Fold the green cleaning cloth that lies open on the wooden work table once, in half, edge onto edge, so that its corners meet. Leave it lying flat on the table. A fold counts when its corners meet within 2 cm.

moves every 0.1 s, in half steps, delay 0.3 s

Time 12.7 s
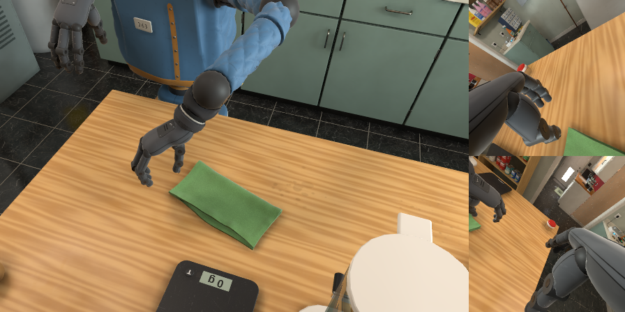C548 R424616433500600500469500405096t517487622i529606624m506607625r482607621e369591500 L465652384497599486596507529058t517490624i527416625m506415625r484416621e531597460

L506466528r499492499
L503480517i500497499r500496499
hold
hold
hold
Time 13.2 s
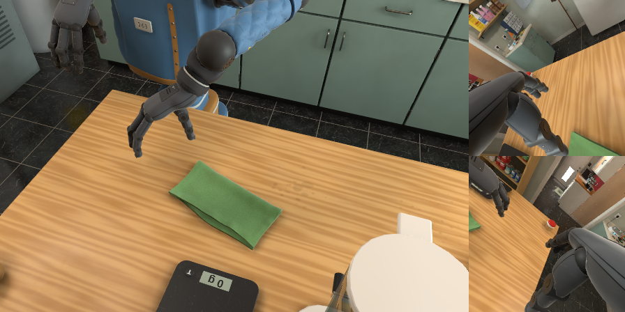C548 R424616433500600500469500405096t517487622i529606624m506607625r482607621e369591500 L467639391497599486596507529096t517512622i529394624m506393625r482395621e537591465

hold
hold
hold
hold
hold
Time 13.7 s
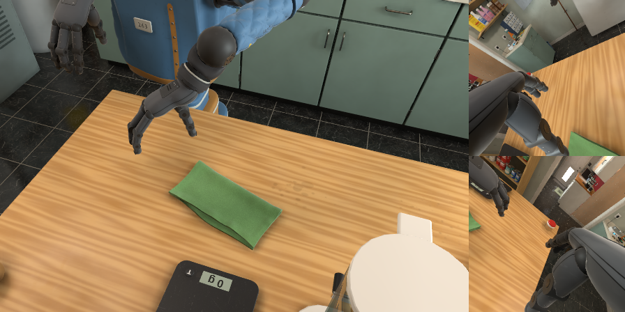C548 R424616433500600500469500405096t517487622i529606624m506607625r482607621e369591500 L467639391497599486596506529096t517513622i529394623m506393625r482393621e537591465

hold
hold
hold
hold
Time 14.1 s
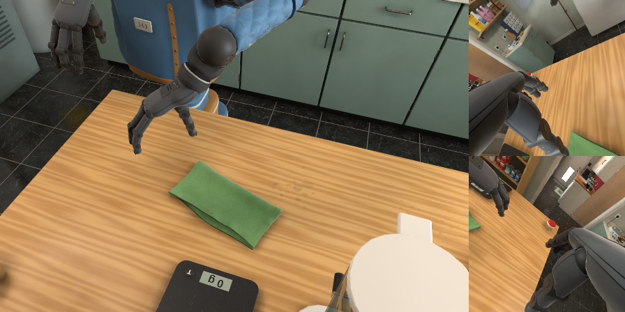C548 R424616433500600500469500405096t517487622i529606624m506607625r482607621e369591500 L467639391497599486596506529096t517513622i529394623m506393625r482393621e537591465

hold
hold
hold
hold
hold
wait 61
done
